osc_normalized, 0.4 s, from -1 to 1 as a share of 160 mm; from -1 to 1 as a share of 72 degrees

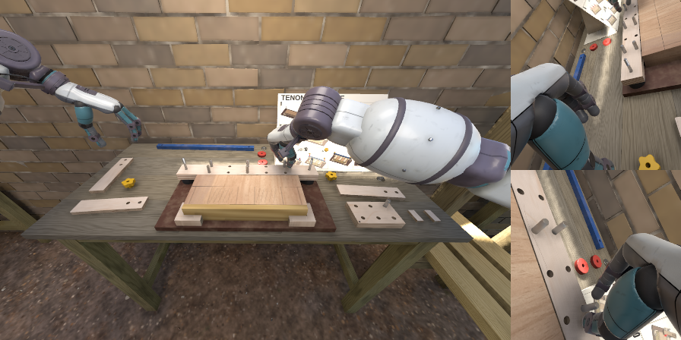R 769 -12 96, 29 -21 -93, 73 68 7, 11, tips 22 36 153, 23 80 155, 9 54 93. L 690 529 175, 1 0 -100, -57 82 0, 68, tips 21 -14 153, 29 -102 155, 6 -102 155. Camera 264 13 424, 79 12 -60, 15 -99 0

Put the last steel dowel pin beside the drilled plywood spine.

[-0.022, -0.042, 0.185, 0.000, 0.000, 0.000, 0.82, 0.000, 0.000, 0.000, 0.000, 0.000, 0.000, 0.000, 0.000, 0.000, 0.000, 0.000, 0.000, 0.000, 0.000, 0.000, -0.14, 0.000, 0.000, 0.000, 0.000, 0.000, 0.000, 0.000, 0.000, 0.000]
